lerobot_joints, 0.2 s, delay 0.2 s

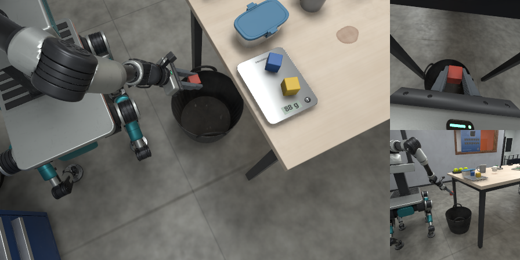R joints -30 89 30 103 -14 -37 132, 218 522 556, 6 71 -70, 100 -9 -1, 39. Torso joints 143. Camera 676 301 1520, -28 13 -95, 43 90 0
{"j1.pos": -29.8, "j2.pos": 88.9, "j3.pos": 30.4, "j4.pos": 103.3, "j5.pos": -14.0, "j6.pos": -37.3, "j7.pos": 132.1, "grip.pos": 30, "t1.pos": 142.5}

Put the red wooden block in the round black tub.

{"j1.pos": -38.7, "j2.pos": 105.4, "j3.pos": 28.4, "j4.pos": 82.1, "j5.pos": -13.7, "j6.pos": -37.2, "j7.pos": 136.3, "grip.pos": 0, "t1.pos": 143.6}
